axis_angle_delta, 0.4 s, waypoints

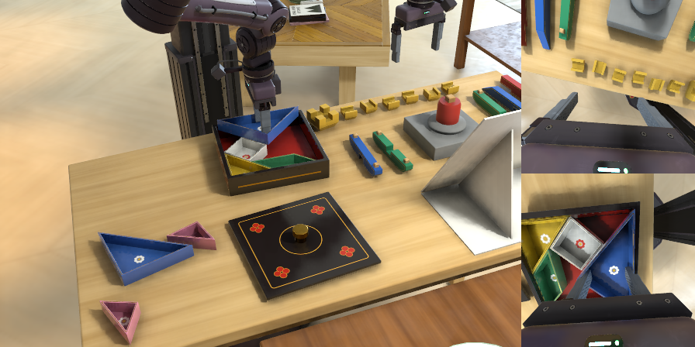R 216 16 842, 0 0 -100, -97 23 0, 61. L 204 449 903, 0 0 -100, 0 -100 0, 110. Base. Camera 1267 -450 1557, -74 32 -60, 44 90 -7

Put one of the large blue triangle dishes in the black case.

right position: 0.0 -0.1 -1.1; gripper: 6.5
left position: 0.0 0.0 0.0; rotation: 0.77 -0.64 0.00 0.1
base: 0.0 0.0 0.0
